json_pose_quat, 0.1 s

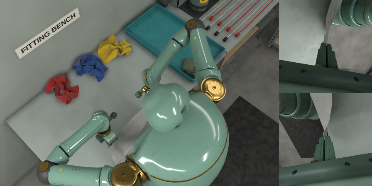R 305 -154 973, -16 0 -99, 99 0 -16, 2. L 312 164 976, -16 0 -99, -99 0 16, 2. Base. Camera -127 427 2330, 34 -36 -87, -73 -69 1
{"right": {"position": [0.305, -0.154, 0.973], "rotation": [0.059, -0.705, -0.705, 0.055], "gripper": 0.002}, "left": {"position": [0.312, 0.164, 0.976], "rotation": [0.055, 0.704, -0.705, -0.057], "gripper": 0.002}, "base": [0.000, 0.000, 0.000]}

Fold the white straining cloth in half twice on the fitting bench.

{"right": {"position": [0.333, -0.154, 0.954], "rotation": [0.055, -0.704, -0.706, 0.051], "gripper": 0.000}, "left": {"position": [0.338, 0.164, 0.957], "rotation": [0.051, 0.705, -0.706, -0.049], "gripper": 0.000}}
